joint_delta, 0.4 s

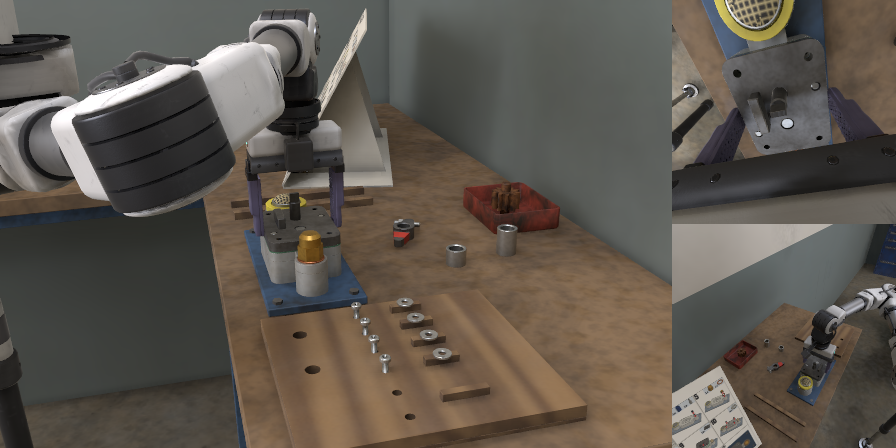R joints 71 99 -75 140 -73 93 -19, 541 3 67, 0 0 -100, 100 -1 0, 88. Torso joints 480. Base. Camera 400 -822 383, 21 91 -36, 97 -24 -3

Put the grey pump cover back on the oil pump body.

R502500501501500501499510
